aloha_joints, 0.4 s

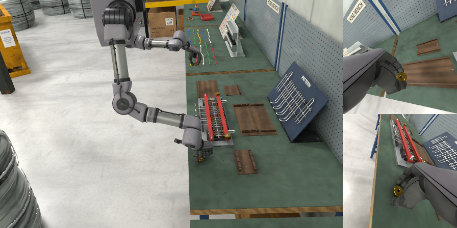R joints -4 23 79 61 -64 -79, 363 -341 19, 0 0 -100, 49 87 0, 40, tips 15 20 124, 23 74 126, 5 75 125, -11 40 66, -27 38 59. L joints -25 32 117 1 -63 51, 360 439 193, 0 0 -100, -87 -50 0, 22, tips 15 -27 124, 22 -64 125, 5 -64 125, -12 -43 56, -28 -40 51. Torso joints 709. Base. Camera 341 -1437 955, -8 85 -52, 100 5 -7
[-0.432, 0.563, 2.038, 0.019, -1.098, 0.892, 0.23, 0.015, -0.027, 0.124, 0.022, -0.064, 0.125, 0.005, -0.064, 0.125, -0.012, -0.043, 0.056, -0.028, -0.040, 0.051, -0.072, 0.401, 1.381, 1.070, -1.117, -1.373, 0.42, 0.015, 0.020, 0.124, 0.023, 0.074, 0.126, 0.005, 0.075, 0.125, -0.011, 0.040, 0.066, -0.027, 0.038, 0.059, 0.709, 0.000, 0.000, 0.000]

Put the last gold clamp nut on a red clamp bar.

[-0.432, 0.564, 2.039, 0.020, -1.098, 0.893, 0.08, 0.016, -0.040, 0.120, 0.022, -0.058, 0.123, 0.005, -0.057, 0.122, -0.012, -0.042, 0.056, -0.027, -0.040, 0.051, -0.071, 0.399, 1.377, 1.069, -1.115, -1.377, 0.32, 0.015, 0.025, 0.124, 0.022, 0.069, 0.126, 0.005, 0.070, 0.125, -0.011, 0.040, 0.067, -0.027, 0.038, 0.059, 0.709, 0.000, 0.000, 0.000]
